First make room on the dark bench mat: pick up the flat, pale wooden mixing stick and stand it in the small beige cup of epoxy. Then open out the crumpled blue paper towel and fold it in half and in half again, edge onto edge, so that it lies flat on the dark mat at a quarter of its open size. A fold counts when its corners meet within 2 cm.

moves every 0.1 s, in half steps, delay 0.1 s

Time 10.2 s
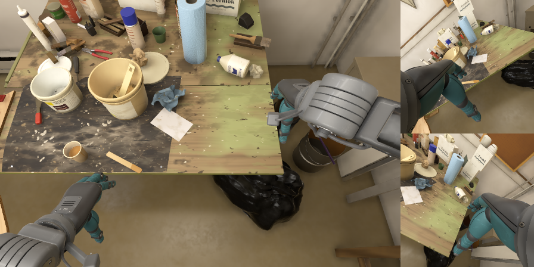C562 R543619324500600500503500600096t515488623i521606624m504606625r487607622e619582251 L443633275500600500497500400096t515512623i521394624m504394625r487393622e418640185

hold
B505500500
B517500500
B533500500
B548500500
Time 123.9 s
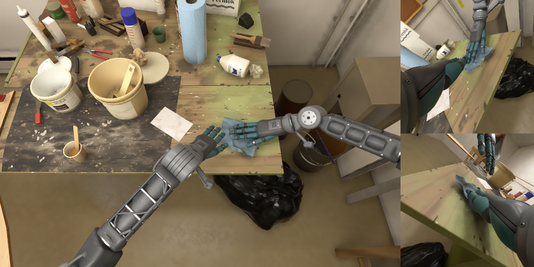C562 R550706350485598510401484504036t556604575i527649589m504660593r482648593e640634285 L498683323493600505444500417029t556396574i527357597m504347601r483355598e427649236

Ri500485518m499486517r501492509
Ri499484518m499485517r501492509
Ri499483518m499484517
Ri499482518m499483518r501492509
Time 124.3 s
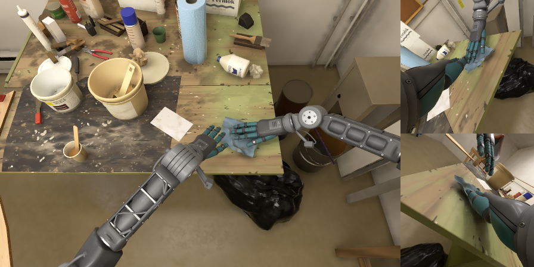C562 R550706350484598510402483504034t556604575i527648592m504658596r482646596e640635285 L498682323493600505444500417029t556396574i527357597m504347601r483355598e427649236

Ri499482518m499482518
Ri499482517m499482518
Ri499482517m499481518
R515532493i499481517m499480519 L497502500500504500500
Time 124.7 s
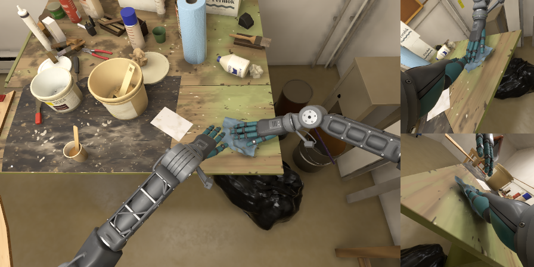C562 R550705350483598511402482504032t556604575i527646594m504656599r482644599e640635285 L498682324493600505444500417029t556396574i527357597m504347601r483355598e427649236

R512526493i499481517m499480519 L486502505500512500500
R507516492497504480500m499480519r501496505 L471502512500522500500
R503506490497506480500i499482515r501497503 L459502519500532497500
R501504484495514481500r501499500 L452502523500536497500
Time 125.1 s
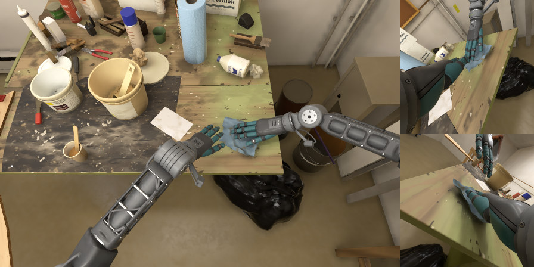C562 R549703350484598510402483505028t556604575i527641599m504652604r482640603e640634285 L494683326493600506436500423029t556396574i527357597m504347601r483355598e425647236

R501508479496522482500i500487511m500483514r500503496e501446514 L448500525500538497500
R503514472496532485500m500487510r499507492 L448500525502538499500
R507518467497536487500i500492506m499489509 L448502525502538499500
R506520465496536488500i500495504m499491507 L453502521502534499500
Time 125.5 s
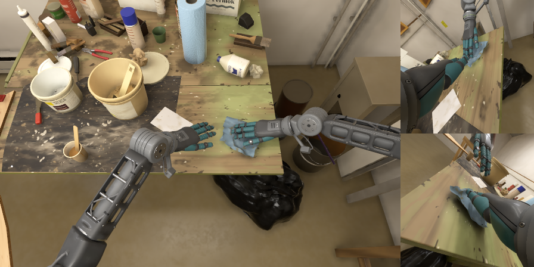C562 R548701345489599512404486524022t556604575i526635605m505647609r483641602e644623287 L482682332497600509416502446029t556396574i527357597m504347601r483355598e423643237

R505522471496530488500i500497503m499492506 L461502518500530497500
R506520475496526488500i501498502m500493506 L467502516500526497500
R503520472494524489500i501500501m500491508e470454511 L467502516500524500500
R500518467494526489500i501500500m500493506e497504500 L462502517500528500500e508504514
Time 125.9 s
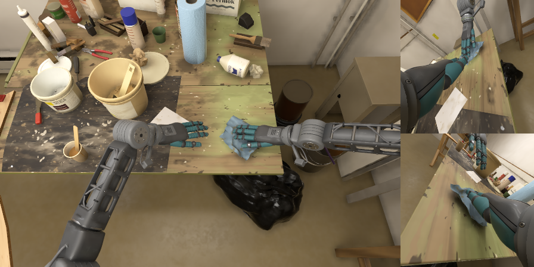C562 R548702341492599513410487541025t555604575i526638603m504649606r483642602e640608289 L475683336501600509407504463029t556396574i527357597m504347601r483355598e425644240

R499518466494532489500i501501500e518544494 L461502518500530500500e517506532
R495516464495536491500i502501499m501493506 L464504515500528500500
R493514465495538494500i502500500m501493507 L473502514500522500500
R490514467495540494500i501498502 L484502505500512500500
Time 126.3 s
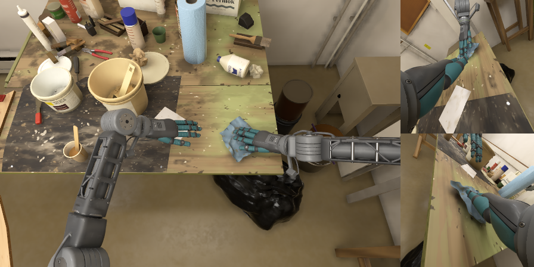C562 R546702337495599514420488558028t555604575i527641600m503652604r483642602e644616288 L468683339503599510402505479029t556396574i527357597m504347601r483355598e428645245

R488514469495540494500i501500499m501493507 L493500501500504500500
R487514467495540494500i500497502m500493507
R488514469495540494500i500501497e467524506
R487512470495540494500i500498500m500494507r500503496
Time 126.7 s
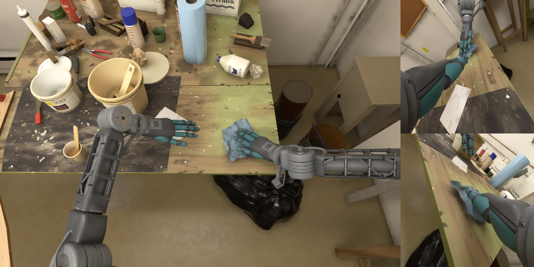C562 R543702332499599514438488577028t555604575i527641600m504652603r482642602e644625286 L467683340504599510402505483029t556396574i527357597m504347601r483355598e429645247

R485512471494540495500i500501496m500494507
R482510474494540495500i500500496
R482510476495538496500i500502496
R484508479495532496500i500502499m499492508r500503496
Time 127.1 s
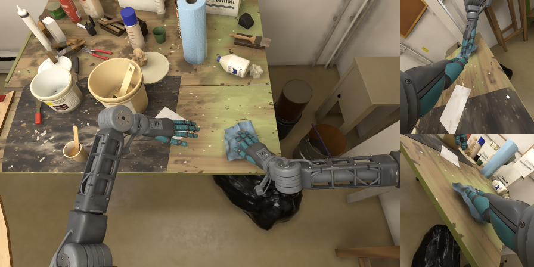C562 R539703327503599513463489592030t555604575i527642595m505655601r483642601e634631288 L467683340503599510402505483029t556396574i527357597m504347601r483355598e429645247

R489508483495526496500i500502500r500500499
Rm499490509r499504494
R499510493496506498500i499499502r500501497
R504510495r500504492
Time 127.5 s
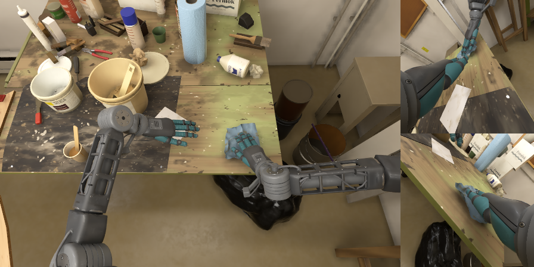C562 R537703325506599513473489596030t555604575i527645595m505654601r482643601e630633288 L467683340503599510402505483029t556396574i527357597m504347601r483355598e429645247

R504508495494502499500m499491510r500500499e498496501
R504508495r500501498e498494501
hold
Rm499490510
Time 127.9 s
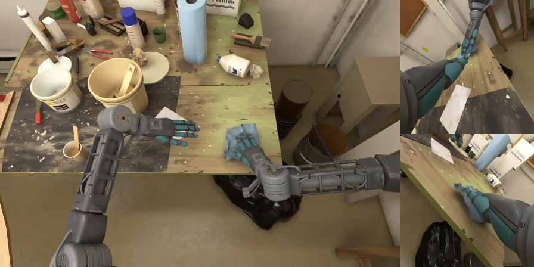C562 R537703325505599513474489596030t555604575i526644596m504654601r482644598e629632288 L467683340504599510402505483029t556396574i527357597m504347601r483355598e429645247

hold
hold
Rm499490510 L500500500
hold
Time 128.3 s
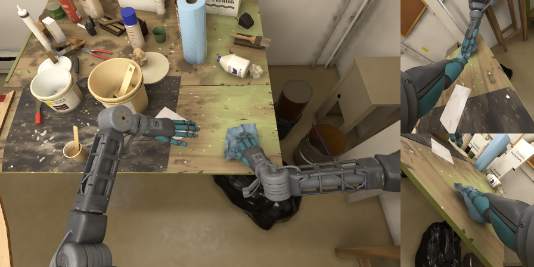C562 R537702325505599513474489596030t555604575i526643596m504654601r482645597e629632288 L467683340504599510402505483029t556396574i527357597m504347601r483355598e429645247

hold
Rm499490511 L502502499
hold
hold
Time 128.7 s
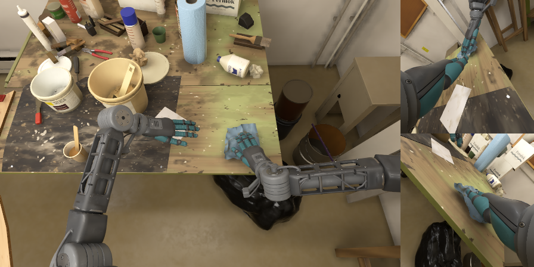C562 R537702325505599513474489596030t555604575i526643596m504654601r482645597e629632288 L467683340504599510402505483029t556396574i527357597m504347601r483355598e429645247

R503508498m500490510 L523502507500506500500
R504506499m500491509 L548504516500510497500
R502498503 L572508525499516496500
R502490506m500490510 L582510527499518496500
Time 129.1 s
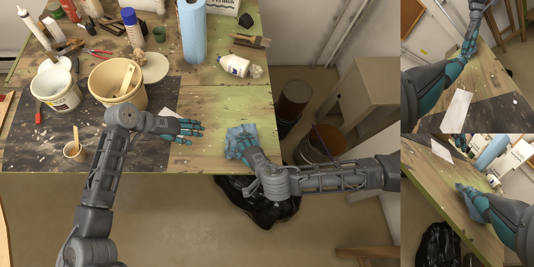C562 R537702325505599513474489596029t555604575i526643597m505653603r482645597e629632288 L475683343506599509401507489029t556396574i527357597m504347601r483355598e433648252

R501482507 L588510528500518497500
R502476506m500493506 L584514526500516497500
R500472503m500496503 L566528517502512499500
R500468500m500504496 L549540507
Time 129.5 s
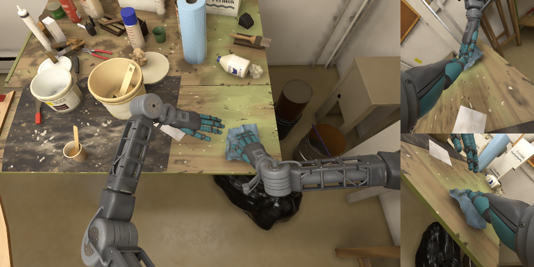C562 R538698326506599511474491596025t555604575i526643597m504644611r482645597e630631288 L490686347508599509400508499029t556396574i527357597m504347601r483355598e441650260

R501468502498498501500m500508493 L533548500
R507468502500494500500m500508493e515478503 L524548499
R519472505500484500500m500504495e536474500 L514548499
R532474508500476500500e550470496 L503546500
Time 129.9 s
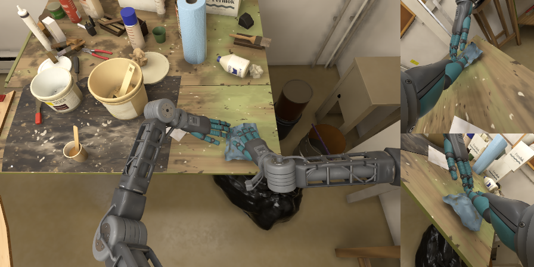C562 R538692327506599511471491595029t555604575i526643597m504653603r482645597e631628289 L496695348509599509400509501029t556396574i527357597m504347601r483355598e445654262

R540476509500470500500 L494542499
R539476510500468500500m500499500 L489540499
R539478510500468500500m500503496 L482540499
R539478510500470500500 L479542499
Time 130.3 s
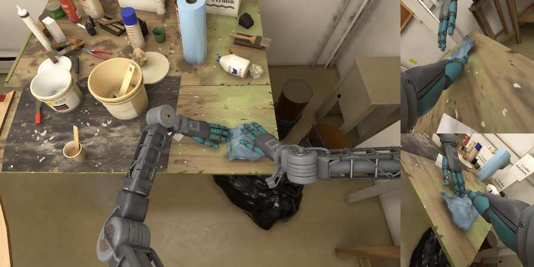C562 R546687329503599512452491587027t555604575i526643597m504649608r482645597e643622287 L495702348509599509400509500031t556396574i527355595m504344598r483355598e447656261

R535482509500472500500 L480542498i499503504m500505506r499499499
R528486506498478501500 L481542495i499503505m500507510r499500500
R514492502498488501500 L482536494m500510513
Li499508511
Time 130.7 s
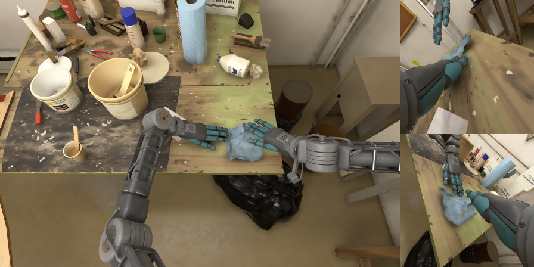C562 R552684331501599512438491578028t555604575i526643597m504650606r482645597e652618284 L493706348514598510401514501038t556396574i527348585m504337589r482350591e448658260

R498500497m500499500 Lt499500501i499509513m500514519r499504505
Rm500503496 Li500510514m500515520r499505505
Rm500504495 Lt499500501i500511515m501514518r500505505
Lt500500501i500512515r500506506
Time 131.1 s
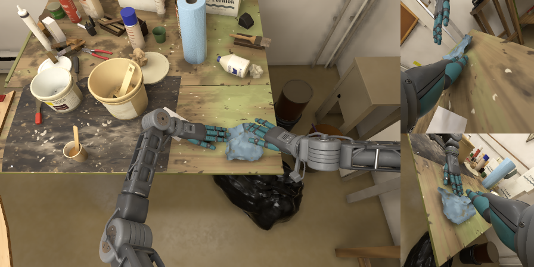C562 R552683331501599512437491577027t555604575i526643597m504649608r482645597e653617284 L493706348516598511401516502036t555396574i527350587m504339592r482352594e448658260

L487530493t501500500i500514516m501515518r500506505
R496500498 Li500514516m500515517r500506505
Lt500500499m500515517r499504503
Lt499500500i499515515m500516517r500505503
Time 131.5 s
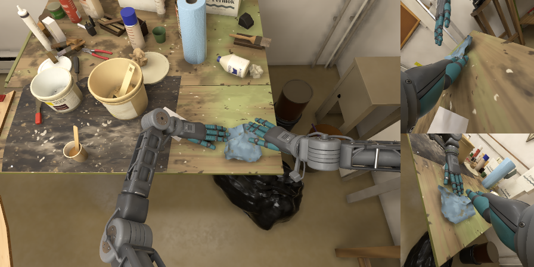C562 R552683331501599512437491578028t555604575i526643597m504650606r482645597e653617284 L494706349517598511402517502034t556396575i527352591m505341595r482355597e448658260

Li499515516m500516517
Li499516516m500516517r500504503
Lt501500500m500516516r500501502
R500502500500496500500 L488530491i500516516m500515516r500502503
